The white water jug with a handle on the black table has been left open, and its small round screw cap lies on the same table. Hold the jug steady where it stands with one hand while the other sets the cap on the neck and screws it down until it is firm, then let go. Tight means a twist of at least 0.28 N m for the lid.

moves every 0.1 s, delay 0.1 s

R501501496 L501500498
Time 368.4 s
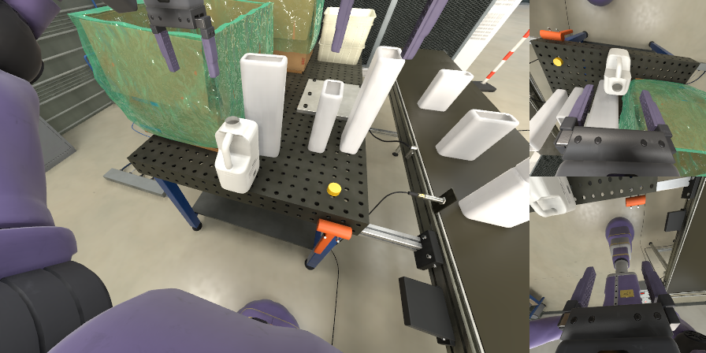C551 R532518312500600500595500469068e548496264 L470531333500600500405500531068e439508292

R501502496 L501501498
R501506497e497508503 L501505497e503506502
R501512497e497515503 L501511497e503513502
R501518497e498520503 L500517498e503518502
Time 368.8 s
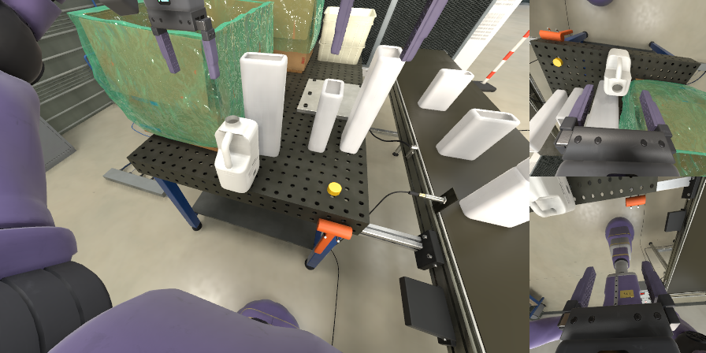C551 R532518312500600500595500469068e548497264 L470532333500600500405500531068e439509293

R501523497e502523503 L500522499e502521503
R501527497e506524503 L501526498e500524503
R501524497e503523503 L501523497e501522503
R501520497e500522504 L501519497e503520503
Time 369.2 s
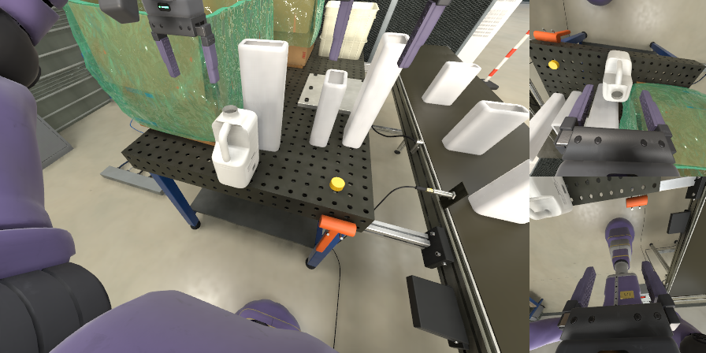C551 R531520311500600500595500469068e551497264 L469533332500600500405500531068e438509292

R501518496e498521504 L501517497e504519503
R501521496e500523504 L501520498e503521503
R501522497e500524504 L500521498e503522503
R501521498e499523504 L500520498e503522503
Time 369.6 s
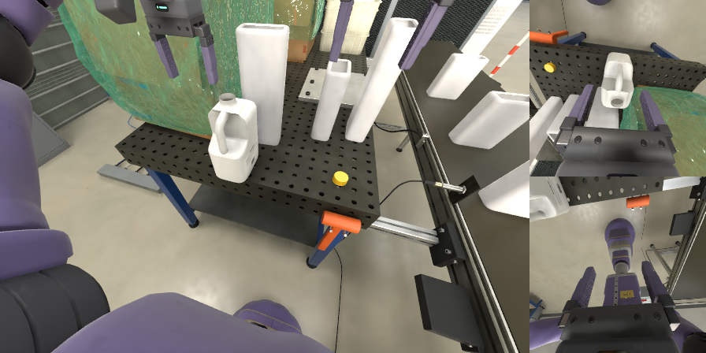C551 R531520310500600500595500469068e551496263 L469533331500600500405500531068e437508291

R501520497e499523504 L501520498e503521503
R501522497e501524504 L501521498e502521503
R501522497e500523504 L501520497e502521503
R501521497e499523504 L501520497e502522503
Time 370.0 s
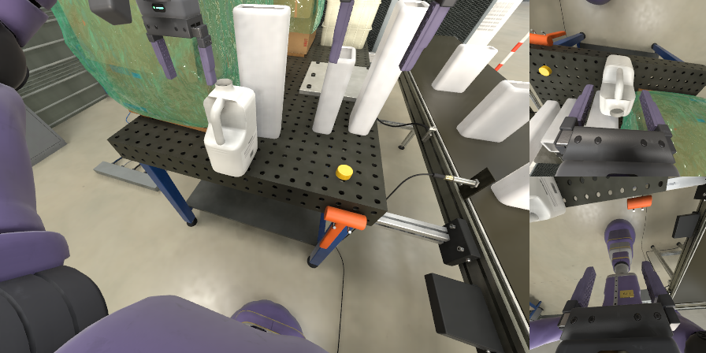C551 R531520309500600500595500469068e552496263 L469533330500600500405500531068e436508291

R500521497e500524504 L501521498e502522504
R500520497e500523504 L500520498e502521504
R501520497e500522504 L500519498e502521503
R501518497e498521504 L501517497e503520503
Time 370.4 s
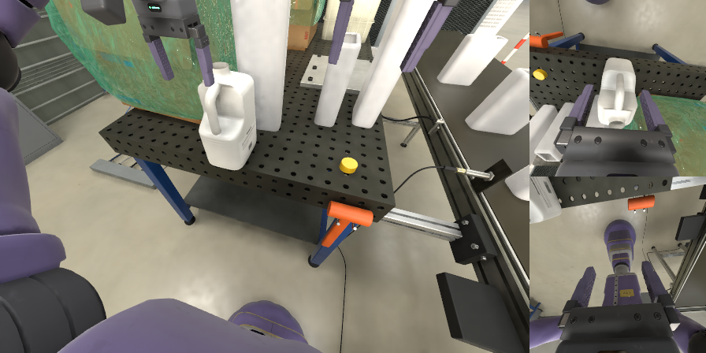C551 R530519307500600500595500469068e553497262 L468533328500600500405500531068e435509290

R501513497e496519504 L501512497e504516503
R500507497e496511503 L501506498e504509502
R500502497
L500500497
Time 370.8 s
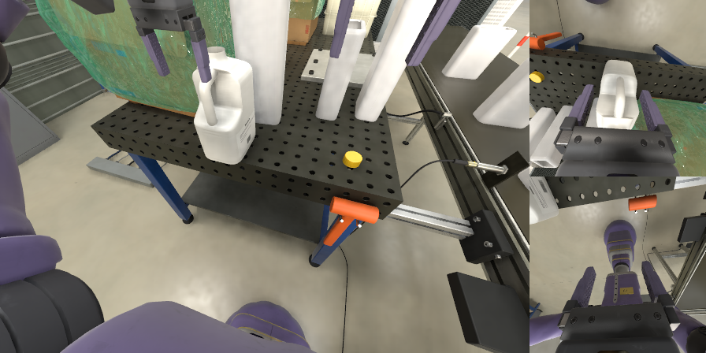C551 R529517306500600500595500469068e552496261 L468531327500600500405500531068e435508289

hold
hold
hold
R502499496504498501500 L508503500504503499500
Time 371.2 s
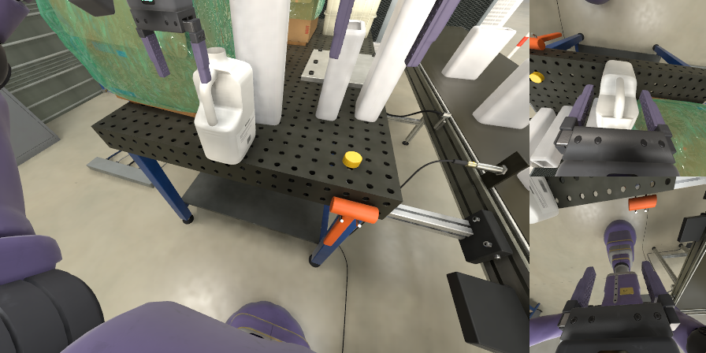C551 R530518306500600500595500469068e553496261 L468531327500600500405500531068e435508289

R503496493509494503500e518495489 L518508503510507498500e500499499
R505493490515490505500e530494480 L531512508519512498500
R507490488521487505500 L542514513527517496500
R507487488525485505500 L550510516530519494500
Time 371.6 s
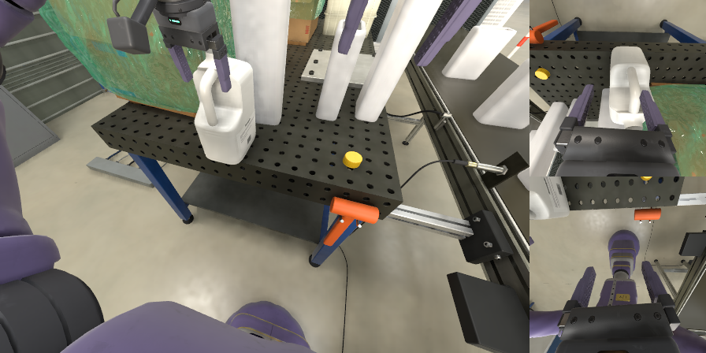C551 R531515304494598517598509481068e561494256 L478535330504598521410495543068e434508288

R506486488527484504494 L553504517532520492500
R506484490528484502500 L556497515532521491500
R505483491528486501492 L558491511532521490500
R505482494528487500500 L558486506531522490500
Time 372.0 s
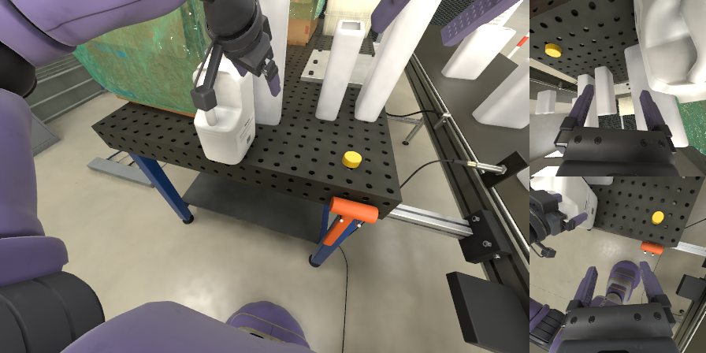C551 R534508299481579558598514513058e580498241 L504536339530573562427476564068e438512292

R505481496527488499494 L558482500530523489500
R503482498523491498500 L557479494530524489500
R501485500518494498500 L551479489528522490500e515508508
R500491501510497498500 L531487490517514493500e510497502
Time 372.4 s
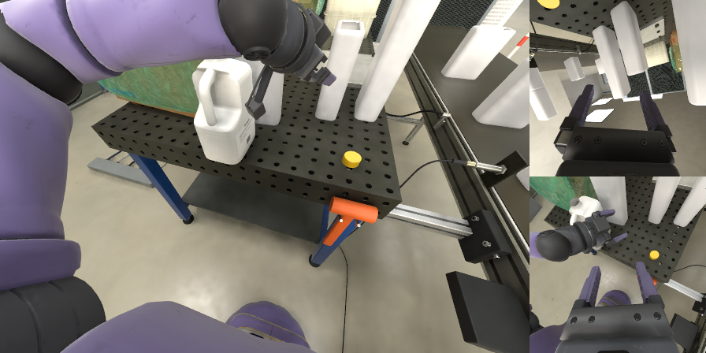C551 R535501299473557577595505530052e586502235 L526528338558540571444457571068e442514296

L510495495506506497500e504487496
Re500499499 Le502482493
Le503480492
R499499499500499500494 L503497496503502499500e506484494
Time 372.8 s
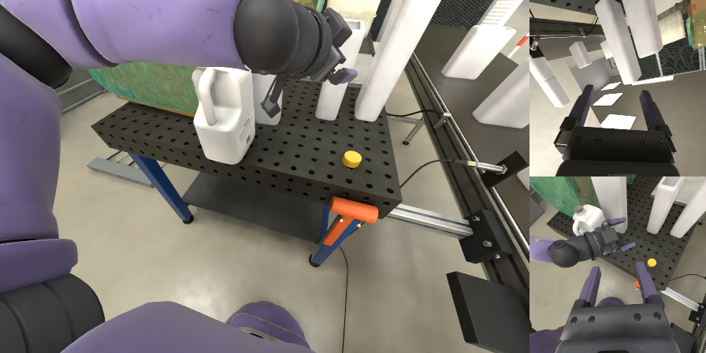C551 R535500299472554580595502531052e587502233 L532526337566531569448453571068e445507293

R500497499503499500500 L521489488514511496500e510501503
R500496500505499500500 L539482478524520494500
R500497500503499500504 L542482470529523493500
L538484465531523493500
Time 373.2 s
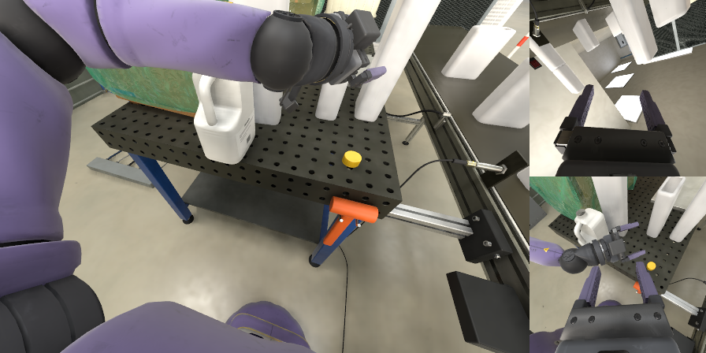C551 R535498299471550582594500533052e588503232 L545520328583506556461435565068e450512297

L532489463531523495500
L527495461532522497500
L523502461533521499500
L520509464534519501500
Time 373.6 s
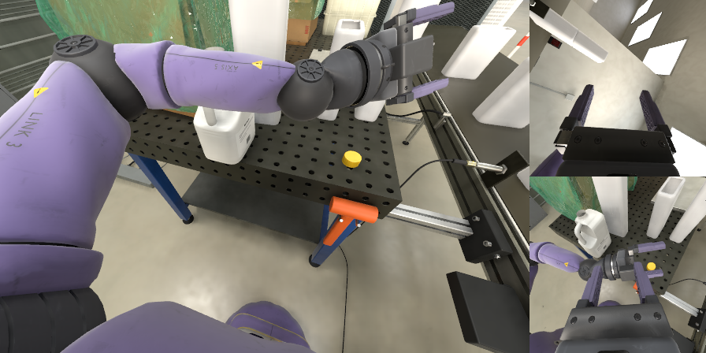C551 R535498299471550582594500533046e588503232 L559518312596483522476411538068e457525301

L516519468535516504500
L514527472535514507500
L512534480535512510500
L510541488535509513500e513528497
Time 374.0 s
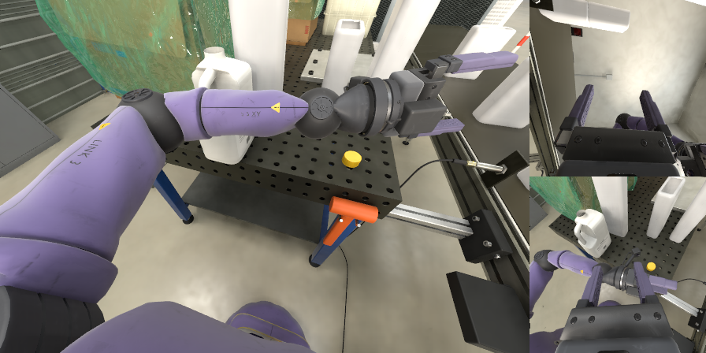C551 R535498299471550582594501533046e588503232 L566530300599491492490401490068e463538301

L507546497534506515500
L504549506534503517500
L501550515533500519500
L499550524532498520500
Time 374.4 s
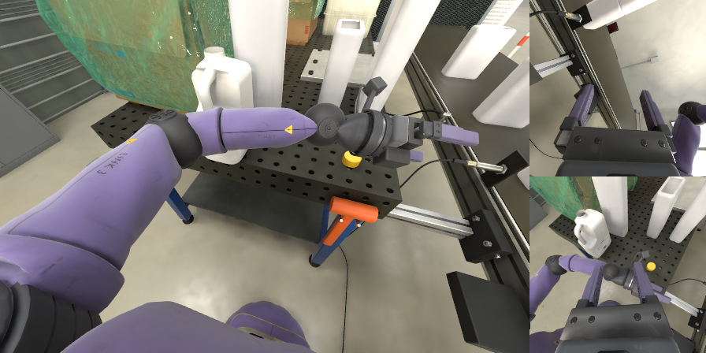C551 R535498299471550582594501533046e587503232 L569549302598518488509416447068e466542301

L495548533531495521500
L490544540530493522500
L484537545529491522500
L481530546527489521500
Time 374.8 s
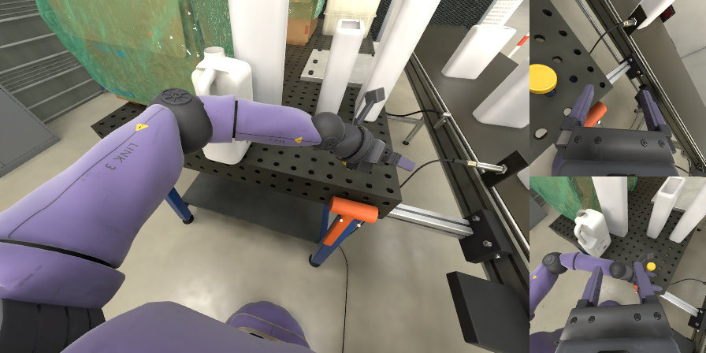C551 R535498299471550582594501533046e587503232 L565572321584552515539462416068e472533300

L482521541523489518500
L484514533518491514500
L487508521511493510500
L491503511506496505500
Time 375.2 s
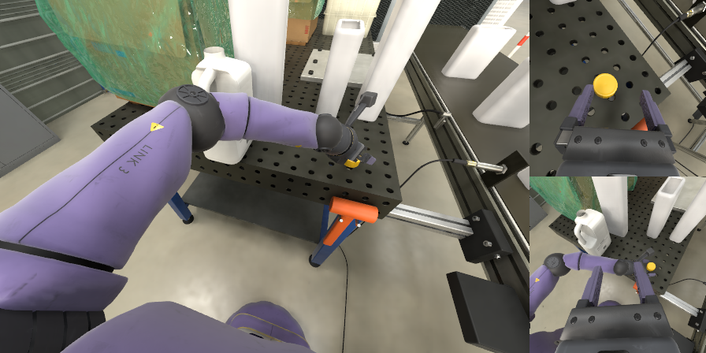C551 R535498299471550582594501533046e587503232 L559580336567562541554497416068e476533300

L496500504503498502500
L498500500
hold
hold
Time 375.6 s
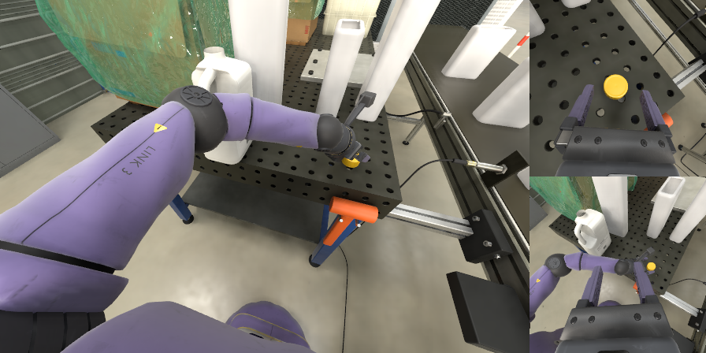C551 R535498299471550582594501533046e587503232 L558580338565562544556500417068e477533299

hold
hold
R497499498 L497499497
L496499496
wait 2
R498500499 L501504500
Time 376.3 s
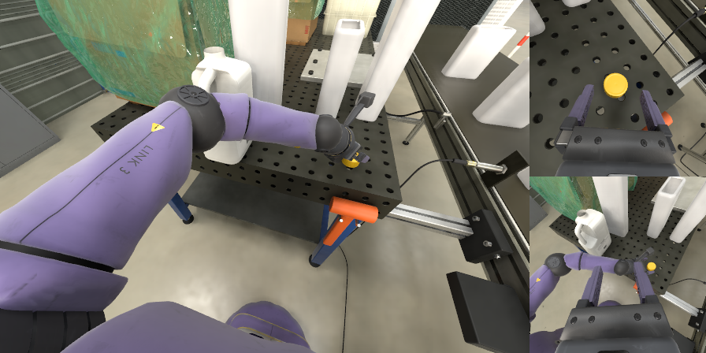C551 R535498299471550582594500533046e587503232 L558580337565562544556500417068e476533300

L504509502
L507513504
L508517505
L506516504
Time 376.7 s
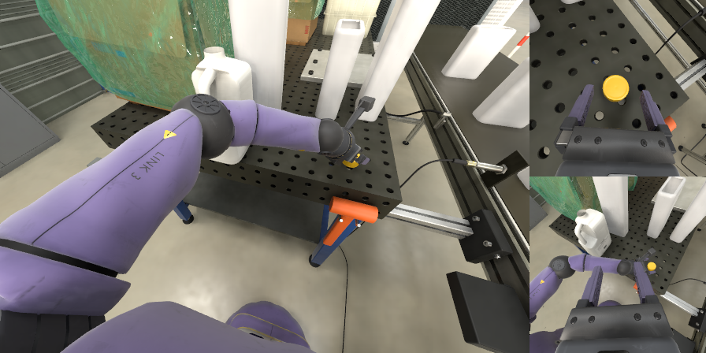C551 R535498299471550582594501533046e587503232 L561585340565562544556500417068e482538298

R498499499 L503513502
L501509500
L499506499
hold
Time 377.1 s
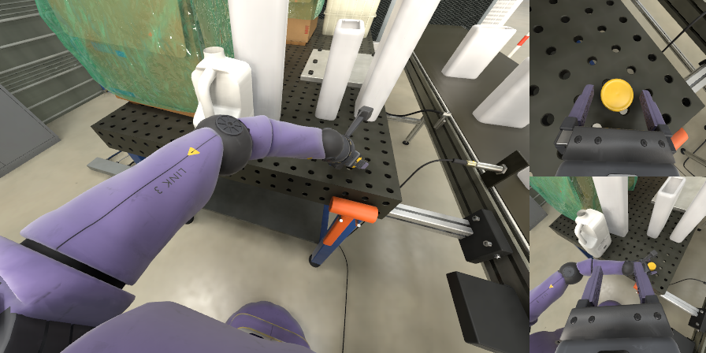C551 R535498299471550582594501533046e587503232 L563591341565562544556500417068e485542296

hold
hold
L497499497500500500460
L497499497500500500460
L497499497500500500460
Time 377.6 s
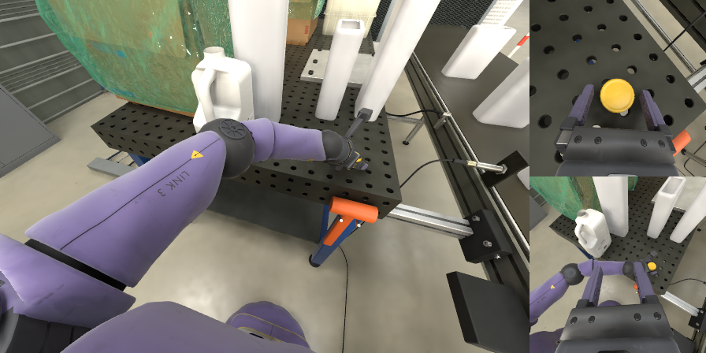C551 R535498299471550582594501533046e587503232 L563591342565562544556500417064e485542296

L497499497500500500460
L497499497500500499490
L498499497500500499490
L498499496500500500490
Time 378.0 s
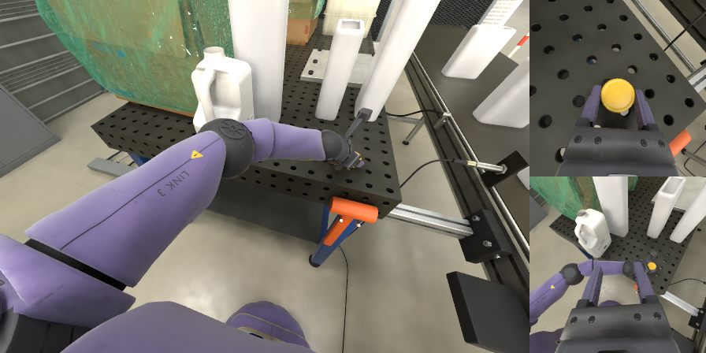C551 R535498299471550582594501533046e587503232 L563591342566562543556499417046e485542296

hold
L497499497
hold
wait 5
L497498496
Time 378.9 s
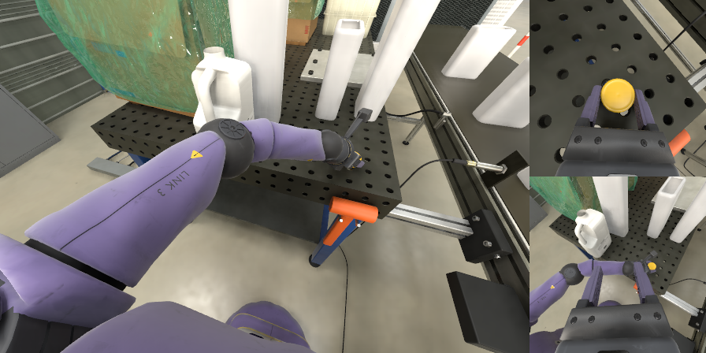C551 R535498299471550582594501533046e587503232 L563591342566562543556500417046e485542296

hold
hold
hold
L497490497
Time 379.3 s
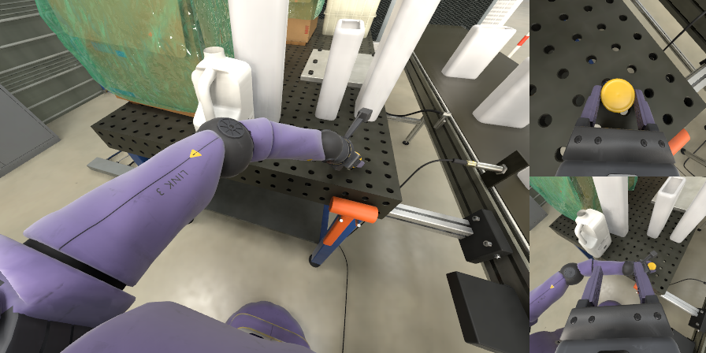C551 R535498299471550582594501533046e587503232 L563591341566562543556500417046e485541296

L497479497501499500500
L493464497501497500500
L487452498500495500500e485468506
L477448498500490500500e479462505
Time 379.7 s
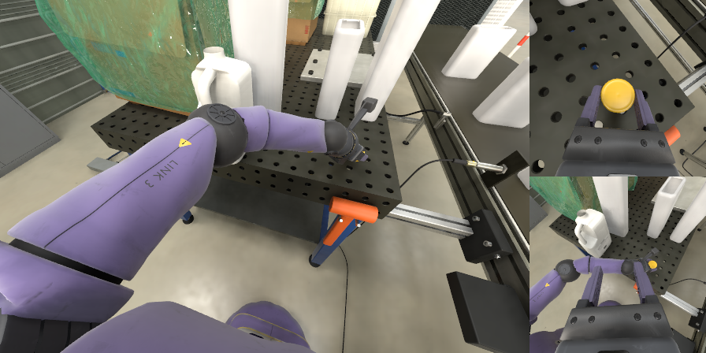C551 R535498299471550582594501533046e587503232 L561579341564561546558500419046e480531298

L467449499500484500500
L460452501500480500500
L455456502500477500500
L451460502500475500500
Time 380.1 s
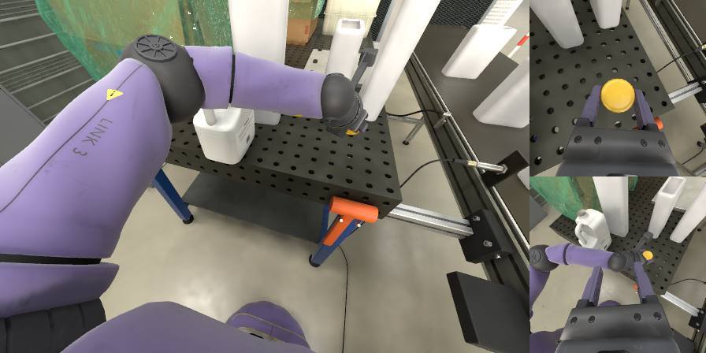C551 R535498299471550582594501533046e587503232 L547557342551561561577500436046e467516299

L449463502499474500500e480475493
L448467502499473501500e483476491
R498501499 L448470501500473501500e485480491
R496506500 L448471501500473501500e486484491
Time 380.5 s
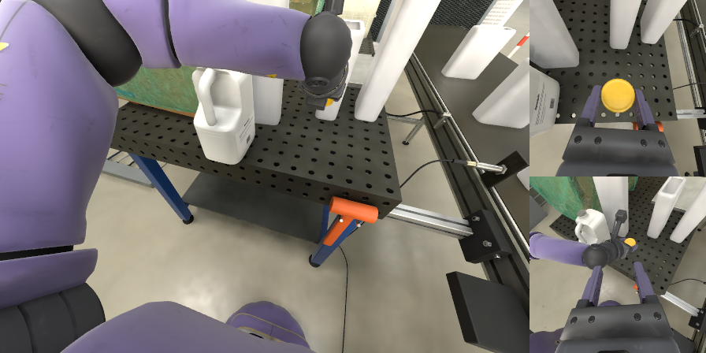C551 R535499299471550582594501533046e588503232 L525542343524561576595500470046e458506295

R492513502 L448472501499473501500e487486491
R485526505 L448473501500473501500e489487491
R479536508 L448473501500473500500
R475540510 L450474502500473500500
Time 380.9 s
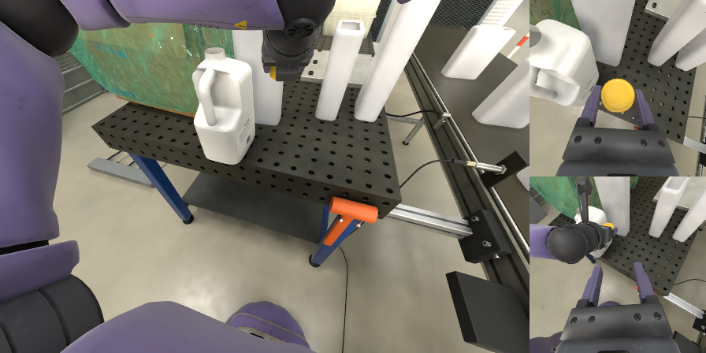C551 R530508301471550582594500533046e587505236 L503530344493561579600500509046e451500291

R472541511 L453477503500474501500
R470540512 L460482504500478501500
R468538514 L469488505500483500500
R466535516500500499500 L480494506500488500500
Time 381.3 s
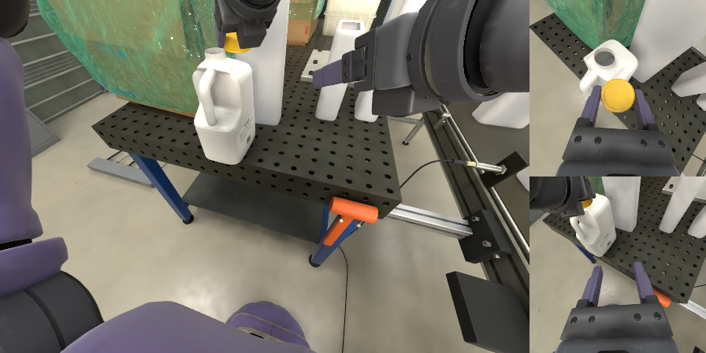C551 R518526307471550582594500533046e582507249 L484521345466561571590500543046e449498289

R464532518 L489498506500493501500
R462529519 L496500503500497501500
R461525520e463512532 L499500499500499500500
R460521522e460510527
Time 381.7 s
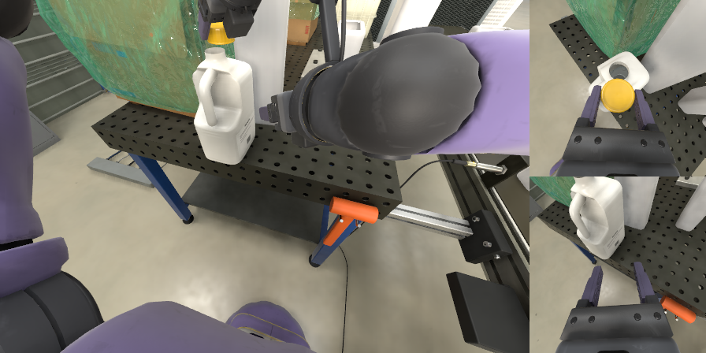C551 R502540316472550582594500533046e567511265 L480520348459561568586501551046e450498289

R459517523
R459512524
R460508524
R466505520
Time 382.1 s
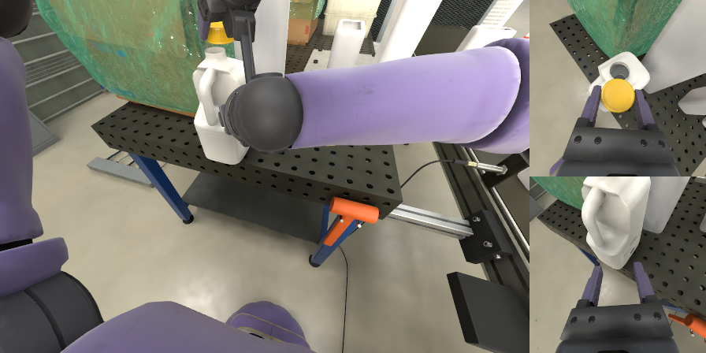C551 R483547327472551581594500533046e547516273 L480520347459561568586500551046e450498289

R474503515
R483501510
R490499505
R496499502
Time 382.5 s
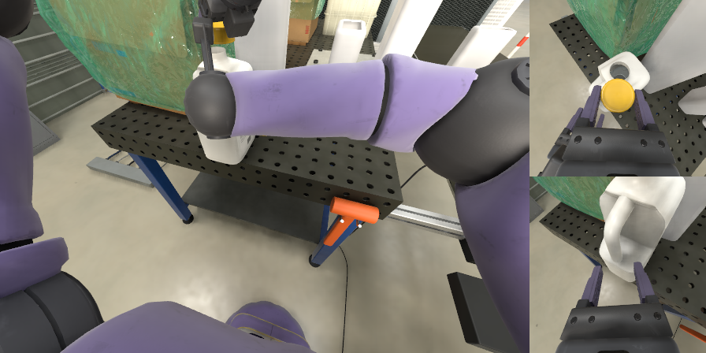C551 R473549334472551581594500533046e538518274 L480520347459561568586500551046e451498289

hold
hold
hold
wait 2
R502499498 L502499499
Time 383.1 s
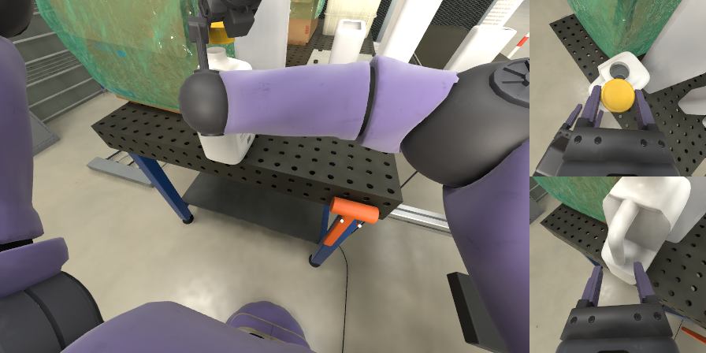C551 R472549334472550582594500533046e537518274 L480520347459561568586500551046e451498289

R503498497 L504499500
hold
R502499498
hold
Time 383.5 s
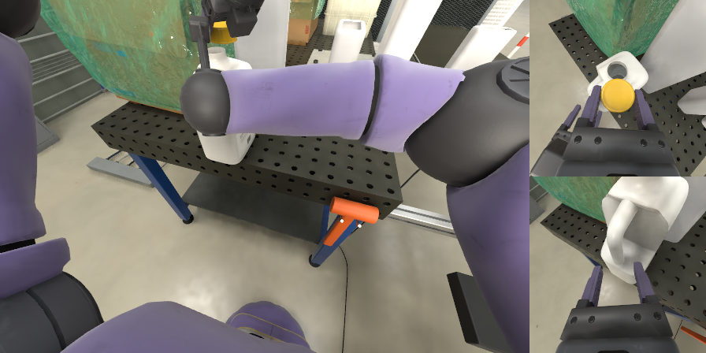C551 R472548334471550582594500533046e538518274 L481520348459561568586500551046e452498289

hold
R499502504
R498506509
R495510514
R494512518
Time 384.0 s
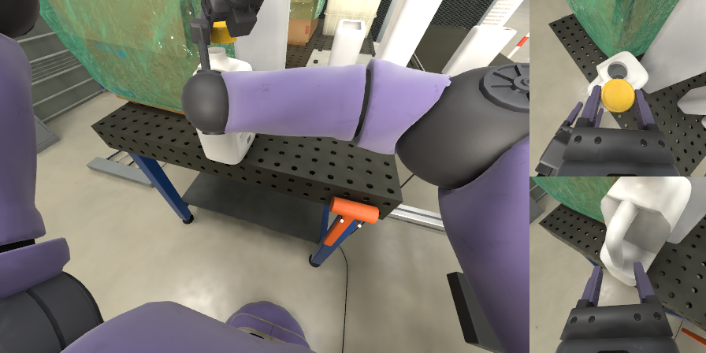C551 R471551337472550582594500533046e534521275 L481520348459561568586500551046e452498289

R494511518
R495509515
R497506509
R499503504
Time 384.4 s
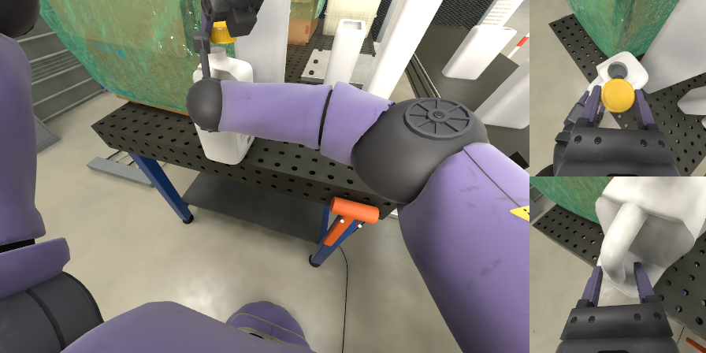C551 R469555345472550582594500533046e529525275 L481520348459561568586500551046e452498289

R500501501
R501500499
hold
R501499497500500501460
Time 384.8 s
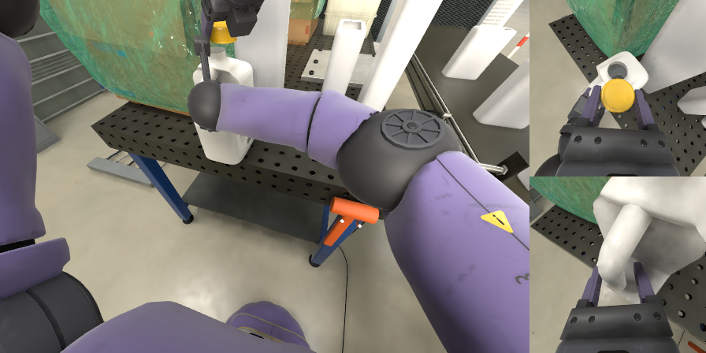C551 R468556347472550582594500533046e527526275 L481520348459561568586500551046e452498289

R501499497500500501460
R501499498500500500460
R502499498500500500460
hold
